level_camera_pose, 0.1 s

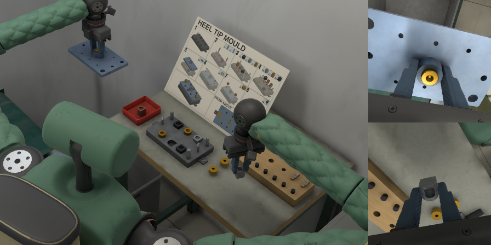R 235 1171 1132, 0 100 0, -95 0 -32, 26. L -246 1152 1664, 0 100 0, 68 0 -73, 34. Camera 1283, 4 66 75, 100 -6 0
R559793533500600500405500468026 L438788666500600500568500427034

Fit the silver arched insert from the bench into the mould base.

R551793540500600500408500460000 L438787666500600500568500427024
